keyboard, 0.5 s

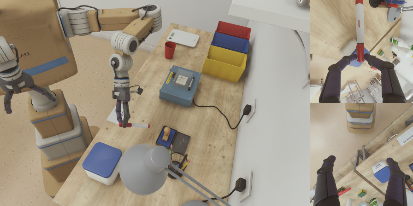R -418 603 473, 0 100 0, 91 0 41, 126, tips 0 -74 146, 0 74 147. L -89 679 456, 3 80 -60, 49 -54 -69, 15, tips 0 13 146, 0 -18 146. Camera 1779, 4 77 64, 100 -6 0

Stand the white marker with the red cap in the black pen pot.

L> d39 r51 s16 k12 q16 j8 x15
